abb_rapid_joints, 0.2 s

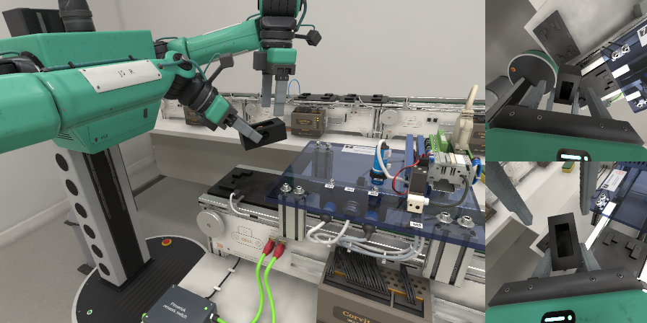R joints 91 33 -91 125 50 -62 61, 541 21 223, 55 49 -68, 67 -75 0, 50. L joints 101 26 -87 92 106 -95 110, 576 58 277, -9 -7 -99, 67 -74 -1, 76. Torso joints 555. Camera 821 -498 426, -47 78 -42, 87 48 -8
T_ROB_R: MoveAbsJ [90.9,32.9,-90.7,125.1,50.3,-61.8,61.2], vmax, fine, tool0;
T_ROB_R: g_MoveTo 49.9;
T_ROB_L: MoveAbsJ [101.2,25.5,-87.3,92.4,106.5,-95.2,110.4], vmax, fine, tool0;
T_ROB_L: g_MoveTo 76.0;
Set_torso [554.8];

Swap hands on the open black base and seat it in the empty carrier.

T_ROB_R: MoveAbsJ [90.9,32.9,-90.7,125.2,50.2,-61.8,61.2], vmax, fine, tool0;
T_ROB_R: g_MoveTo 40.1;
T_ROB_L: MoveAbsJ [99.0,25.6,-87.8,93.4,105.2,-93.4,110.9], vmax, fine, tool0;
